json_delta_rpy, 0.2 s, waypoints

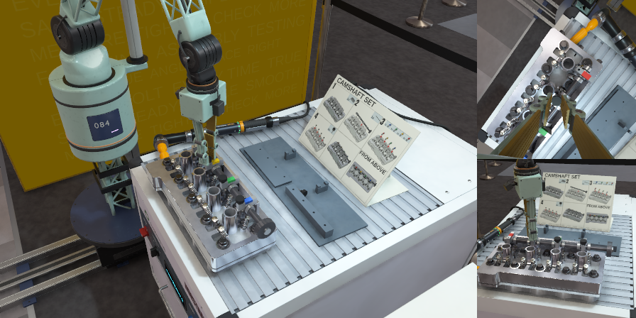R 650 199 197, 1 0 -100, -48 88 0, 24. Camera 1572 -217 995, -67 39 -63, 50 87 0

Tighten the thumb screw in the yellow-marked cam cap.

{"arm": {"position": {"x": -0.2, "y": 0.5, "z": -3.7}, "rotation": {"roll": 0.0, "pitch": 0.1, "yaw": 0.4}, "grip": 0.18}}
